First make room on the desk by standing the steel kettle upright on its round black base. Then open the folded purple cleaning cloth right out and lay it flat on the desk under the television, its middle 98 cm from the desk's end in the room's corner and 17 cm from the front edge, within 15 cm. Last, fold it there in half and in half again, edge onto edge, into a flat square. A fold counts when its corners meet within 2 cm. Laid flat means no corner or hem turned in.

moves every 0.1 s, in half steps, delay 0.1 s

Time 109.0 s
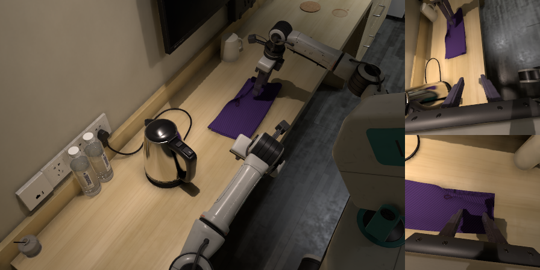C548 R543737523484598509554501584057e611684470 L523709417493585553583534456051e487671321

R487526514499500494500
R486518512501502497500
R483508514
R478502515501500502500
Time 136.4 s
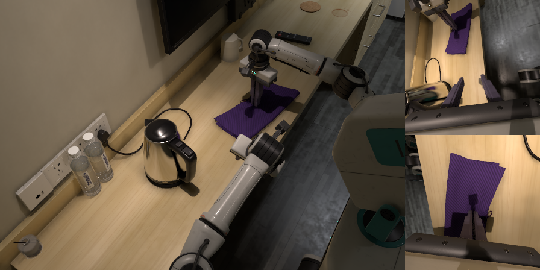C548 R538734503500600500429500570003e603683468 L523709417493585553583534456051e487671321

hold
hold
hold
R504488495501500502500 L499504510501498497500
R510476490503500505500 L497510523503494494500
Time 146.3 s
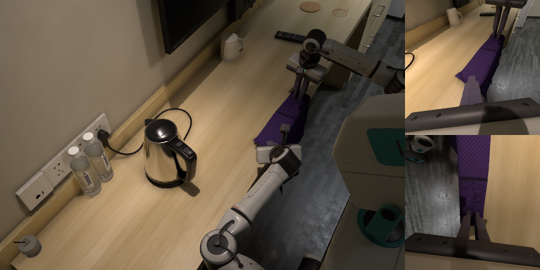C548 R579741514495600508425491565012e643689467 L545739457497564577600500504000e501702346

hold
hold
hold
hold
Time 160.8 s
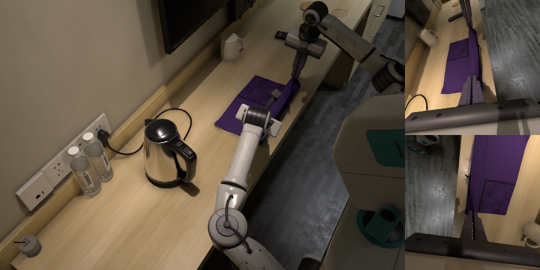C548 R572720525491599511417486553003e627681470 L535720467514573567586524455003e506685351

R441526538508500502500 L442528540517492509500
R446534538508500502500 L445534536517492509500
R451536535508500502500 L449532531514492508500
R455532530 L457530529511492507500
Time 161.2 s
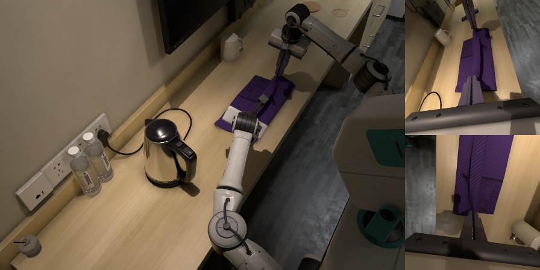C548 R559726533490598516417483553003e614681470 L522726475505566575586535464003e506691351

R465532524505500502500 L465528524510494506500
R472532520505500502500 L471528518508496502500
R476528518504500502500 L475526517505498502500
R477526516504500502500 L478524515505498502500
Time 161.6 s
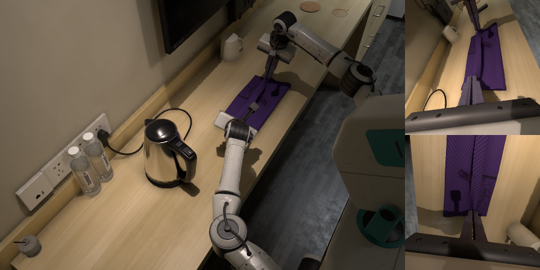C548 R552733539489598519417480552003e605683468 L515732480500561579586540469003e507696352

R483520510 L484516512
R491512508503500501515 L490510506503498501515
L495504503
R498502501 L498502501
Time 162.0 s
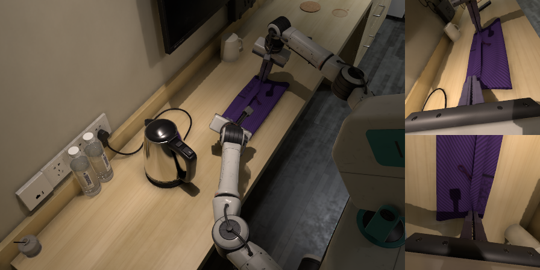C548 R549737541488597521417479552003e602684468 L511736483499559581586541471003e508698353

hold
R500500500
hold
hold
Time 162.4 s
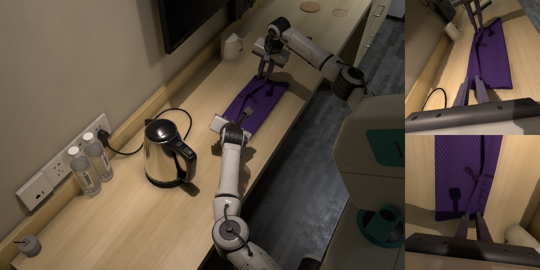C548 R549737541488597521417479552018e602684468 L511736483498559581586542472018e508698353

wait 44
R495500503503500501500 L495500503503500501500
R490500506504500502500 L490498506505500502500
R485500511507500505500 L483500510508498502500
R478496515511500507500 L478496515513496502500
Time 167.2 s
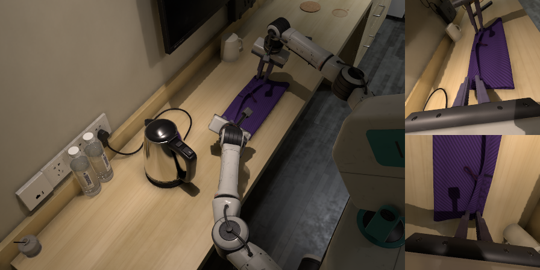C548 R547737542486596524417475551018e603685468 L509736484497555583586544474018e508699353

R478488515513500506500 L478490515513496502500
R482476513510500506500 L480480514510498501500
R489462509507500505500 L489466509507500501500
R493456504506500503500 L495458503
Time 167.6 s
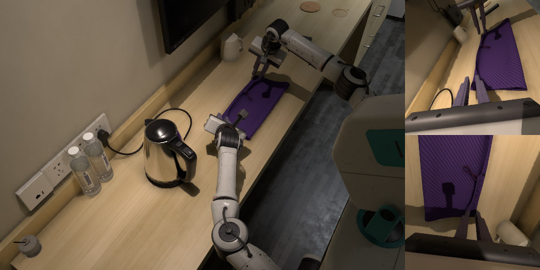C548 R543733544483593531419469549018e604684468 L505733487496549587586546478018e508699353

R498462501506500503500 L498466501
R500474500 L500478500
R500488500 L500488500
hold
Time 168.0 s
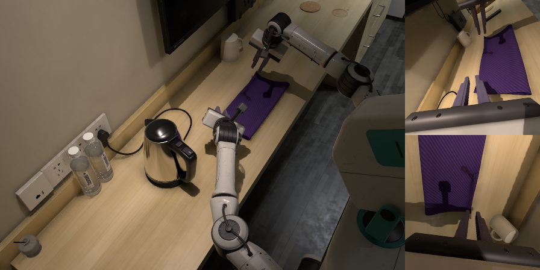C548 R542726545481592534419465548018e605682468 L505726487496549587586546478018e508696353

R500500500
hold
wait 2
R499500498500500500497 L501500497
R498504488496502498500 L504496486497500499500
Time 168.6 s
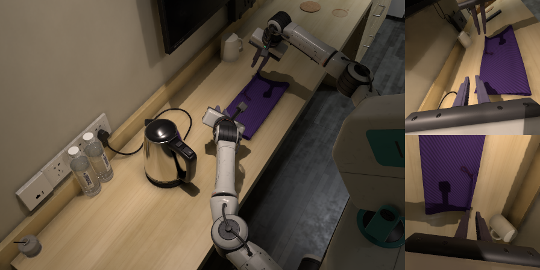C548 R542726545481592534419465548018e605682468 L505726487496549587586546479018e507696352

R493510472493502492500 L508490473494500501500
R488514450489502488500 L514480451489500501500
R486520434487502485500 L519472432484500500503
R485522428483502482500 L523468415481500499500
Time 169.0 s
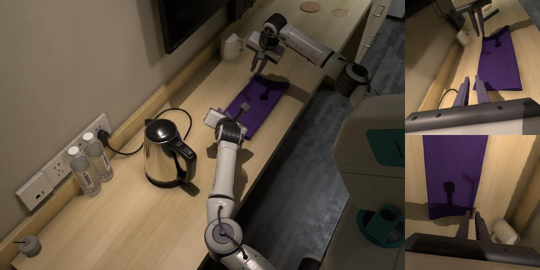C548 R540728536487595529418474551015e603682468 L507722478495554584586545476018e500691346

R483524429483502482500 L527468406478502498515
R486528443488504486500 L525470403477502499500
R493532463491502492500 L527472402476502502527
R496536481494500497497 L528478399476502502500
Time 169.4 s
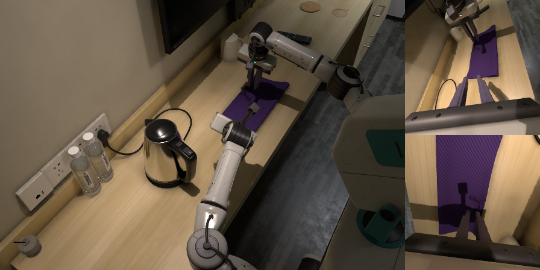C548 R537734523499598519417489555015e597683466 L513715458495566575586541469043e492681335

R499534494 L526484396476502502512
R500524500500500500500 L526486396477502504500
R500514500500500500505 L526488396477504504503
R500506500 L524490404478504501500
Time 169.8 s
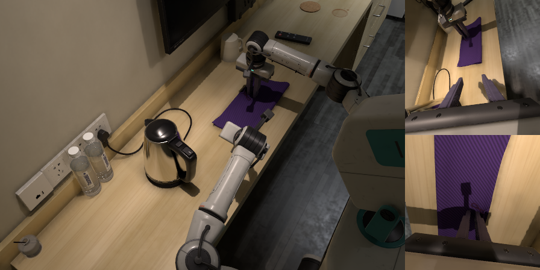C548 R537740521500598517417491555012e597685467 L519712435494577564584538462060e488673325

R498506501500498500516 L521490415480502502500
R495506503 L515494437485500502500
R493506504500498500519 L510496460489500501500
R493506504 L505498481493502499500
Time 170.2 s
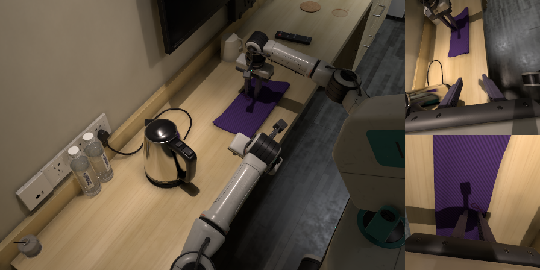C548 R536740522500598517416491554036e596685466 L523709418493584554583535456060e487669320

R494506506500498500508
R492506507500496500500
R492506507500496500508 L501502502
R491506508
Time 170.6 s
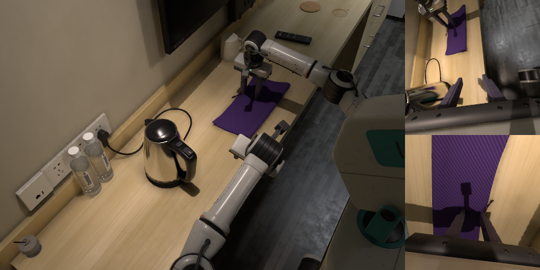C548 R535740522500599517415491552051e593685465 L523709417494585553583534455060e487669320

R492506507
R491506508503498501500
R491504508
R492496507501500502500
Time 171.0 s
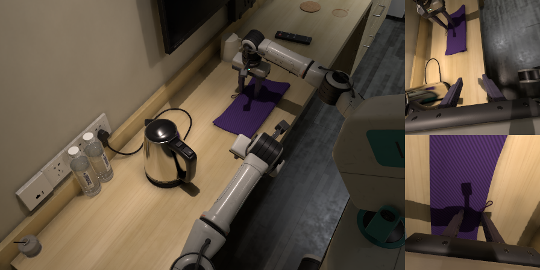C548 R533740523500599517414491551052e590684464 L523709417494585553583534455060e487669320

R498488504501502502490
R502472499501506502500
R505460493500510504478
R508456477498510508500
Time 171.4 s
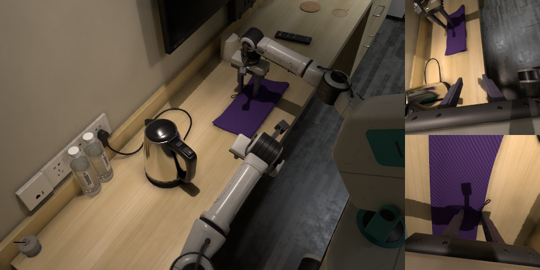C548 R533736523500599517416490554051e590682464 L523709417494585553583534455060e487669320

R514460464497510511500
R514470464497508511500
R510480473498506508500
R504492486
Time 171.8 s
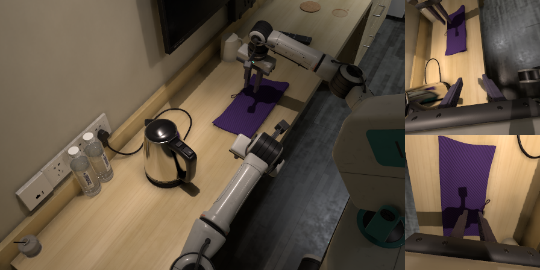C548 R536728516493598516421484560030e603681468 L523709417494585553583534455060e487669320

hold
R500500500498500501500
R500500500
hold
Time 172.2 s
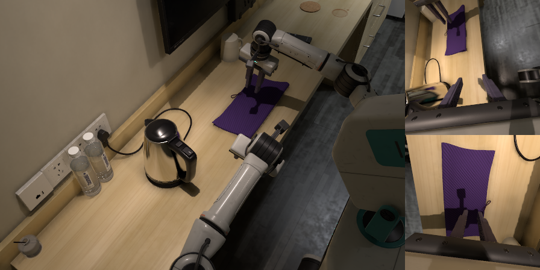C548 R536727515492598515422484560030e603681468 L523709417494585553583534455060e487669320

hold
R498502497498504501500
R495502491498510504500
R491500484497520506500
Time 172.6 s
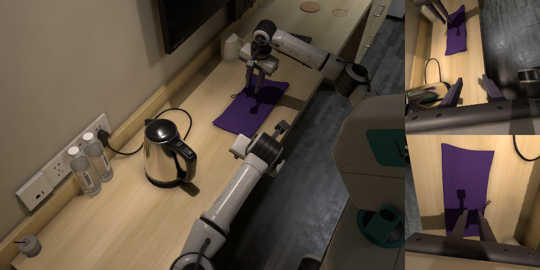C548 R535727514491599515424484563030e604681468 L523709417494585553583534455060e487669320

R488500479495528507500
R486502476495530507500
R488502475496532509500
R488500475494532510500
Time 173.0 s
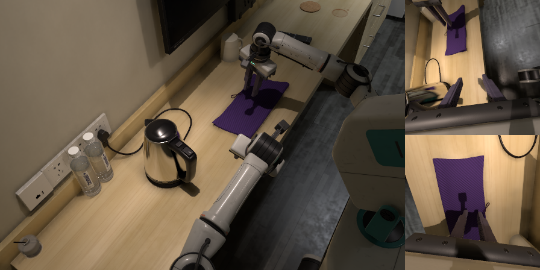C548 R533728509488598514442482579030e605682468 L523709417494585553583534455060e487669320

R485500474493532511500
R485502474494532510500
R486502476494532510500
R485500474494534510500
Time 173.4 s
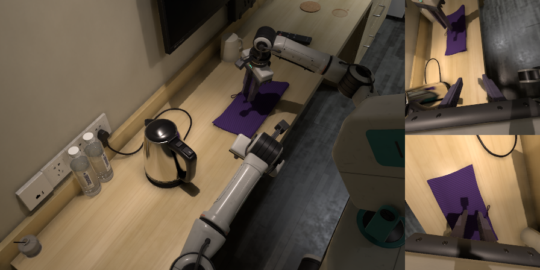C548 R530728504484598513465482592030e608684469 L523709417494585553583534455060e487669320

R485500474494534510500
R486500476494532510500
R486502476493532508500
R485502474492532509500
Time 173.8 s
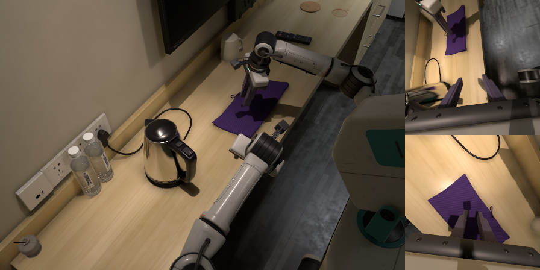C548 R527728499480597513488484598030e609685469 L523709417494585553583534455060e487669320

R485502474493532511500e510498501
R486500476494532510500
R486500476494532510500
R486502476494532510500
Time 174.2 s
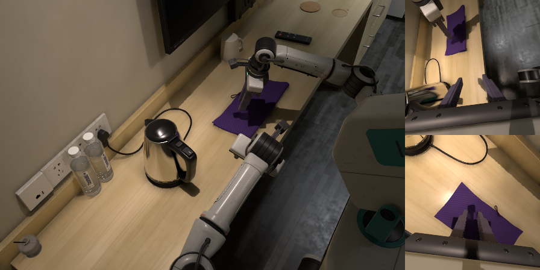C548 R523728493476596514513489598030e610685470 L523709417494585553583534455060e487669320

R486502476494532510500
R486500476494534510500
R486502476493532508500
R484508472493530508500
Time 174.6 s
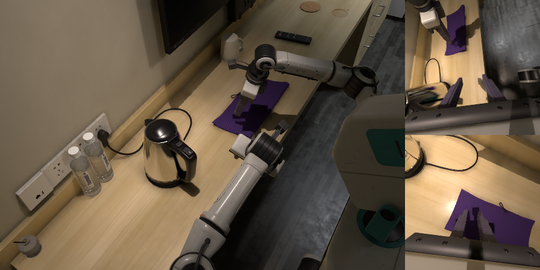C548 R520728487473595517541496591030e610686470 L523709417494585553583534455060e487669320

R482516471495528507500
R482530471498522505500
R482544473499514503500
R490546483498506501500
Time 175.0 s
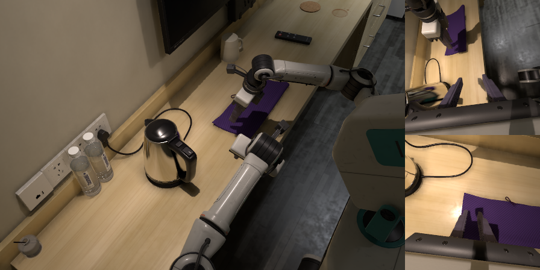C548 R517733481472594519556500583030e608688470 L523709417494585553583534455060e487669320

R496540493
R499526498
R500516500500500500494
hold
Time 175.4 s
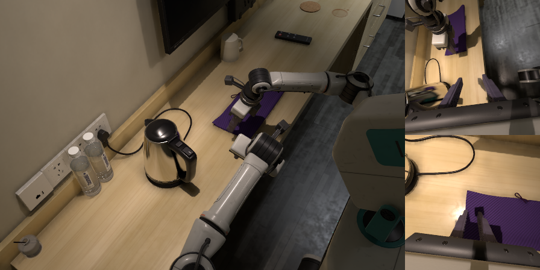C548 R516740480472594520557500582029e609690470 L523709417494585553583534455060e487669320

R500512500499498498490
R501512502499496498490
R504512502499496498490
R506512506
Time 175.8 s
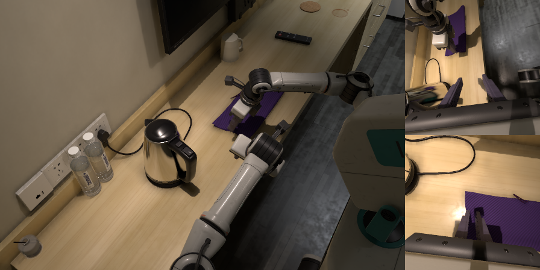C548 R516740480471594519556500583011e609690470 L523709417494585553583534455060e487669320

R506512506499498498497
R507512508499498498500
R507512508499496498500
R508512509
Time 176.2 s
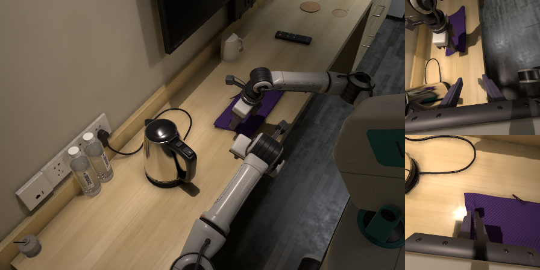C548 R516740481470594518554501584009e610691470 L523709417494585553583534455060e487669320

R508512509501498497500
R507512508501498497500
R507512508499498498500
R507512508499498498500
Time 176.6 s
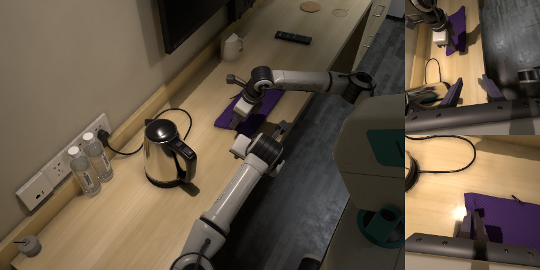C548 R516740481470594518552501585009e611691470 L523709417494585553583534455060e487669320

R506510506501498497500
R506506506
R506500506
R508486509499502498500
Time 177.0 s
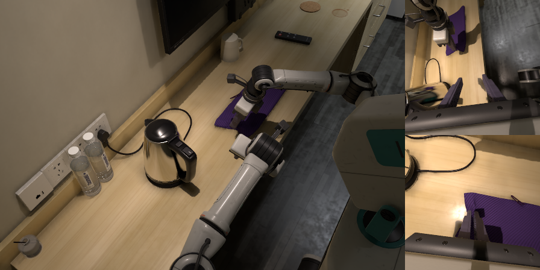C548 R517740482470594517551500586009e611691470 L523709417494585553583534455060e487669320

R509472511
R507464512500502500500
R506466510500504500500
R504476507
